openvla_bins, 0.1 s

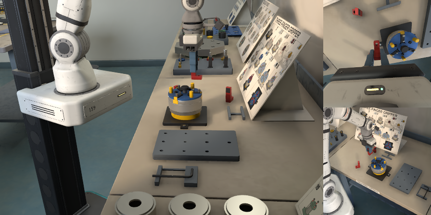R 110 -136 1144, 5 92 39, -27 39 -88, 17. Base. Camera 468, -5 -92 -39

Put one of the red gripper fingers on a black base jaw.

127 131 113 128 123 125 17 128 128 128
